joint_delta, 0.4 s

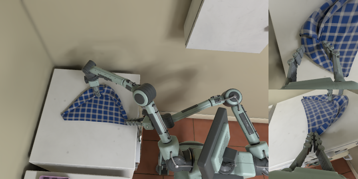R joints 105 -22 -96 95 -124 37 86, 292 444 881, 12 81 -57, 86 -37 -35, 2. L joints 134 26 127 59 27 77 43, 484 654 891, 2 -6 -100, -97 -25 0, 66. Torso joints 248. Camera -124 434 2070, 47 0 -88, 6 -100 3

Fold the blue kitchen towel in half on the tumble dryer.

R500501500500501499500499 L499500501498499502500460
